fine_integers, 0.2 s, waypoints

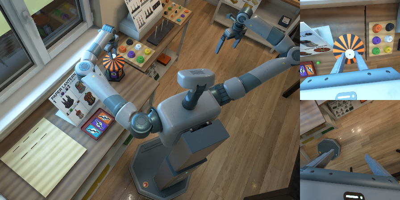R 360 -483 475, 0 0 -100, 0 -100 0, 128. L 747 150 238, 6 -8 -99, 57 -81 10, 39. Base. Camera -291 456 1490, 42 -28 -87, -41 -91 9
36002,-48346,47536,-31392,-16,26,12800,74688,15037,23848,29010,9189,533,3907,0,0,0

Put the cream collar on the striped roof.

36038,-48391,47499,-31402,-14,18,12800,74666,15083,23350,29042,9208,507,2933,0,-5,3
